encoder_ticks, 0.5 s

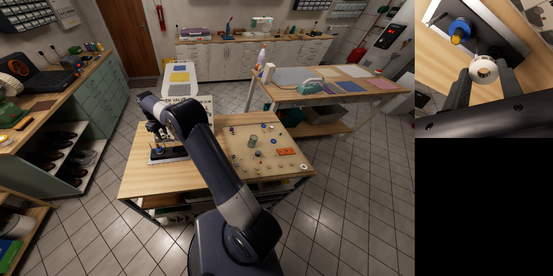R joints -32 58 44 -2 82 -24, 570 313 181, -5 -8 -100, 84 -55 0, 37. Torso joints 591. Base. Head -8 49. Camera 19 144 754, 65 -10 -75, -15 -99 0
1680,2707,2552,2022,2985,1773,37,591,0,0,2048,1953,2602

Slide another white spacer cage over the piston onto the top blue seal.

1636,2772,2482,2033,2989,1845,27,591,0,0,2048,1951,2602
